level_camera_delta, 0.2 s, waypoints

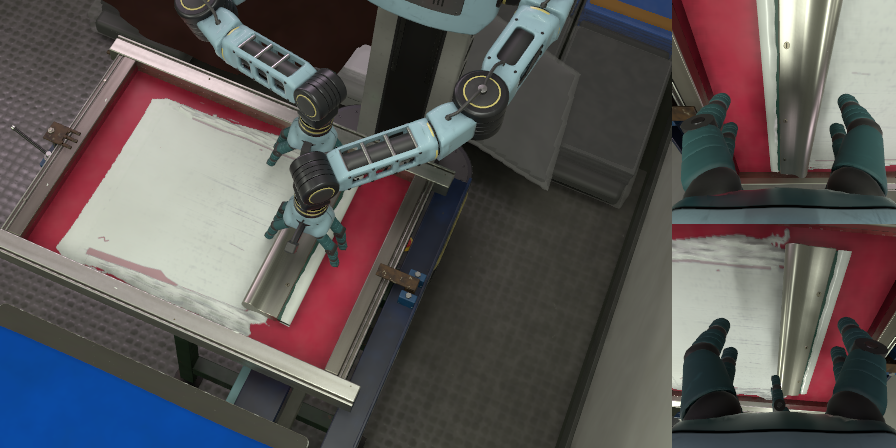R 77 1654 999, -4 100 -1, 95 3 -32, 112, tips 19 -64 131, 19 64 131, -19 64 131, -19 -64 131. L 78 1684 860, -1 100 1, -92 -1 40, 112, tips 19 64 132, 19 -64 131, -19 -64 131, -19 64 131. Camera 1778, 7 88 47, 100 -8 0

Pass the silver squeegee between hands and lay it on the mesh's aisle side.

R495494517502496500500t500499500i500500500m500500500r500500500 L484515507499500501500t500500500i500500500m500500500r500500500
